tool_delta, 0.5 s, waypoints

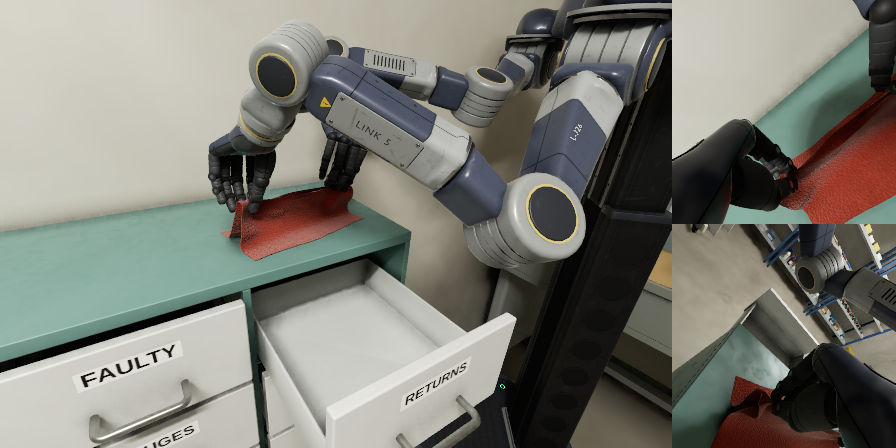R 14 196 600, -20 97 -14, 48 -3 -88, 0, tips 14 40 125, 21 52 126, 4 49 126, -12 47 122, -28 49 109. L -128 197 494, -12 99 1, 59 8 -80, 0, tips 16 -39 124, 22 -50 126, 5 -49 125, -12 -47 122, -27 -49 110. Camera 1285, 1 42 91, 100 -3 0

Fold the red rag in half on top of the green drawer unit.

R494589458500491506500t506536481i498477489m502488493l500500500 L487578449505492507500t503465481i496521490m500509495r500500500l500500500
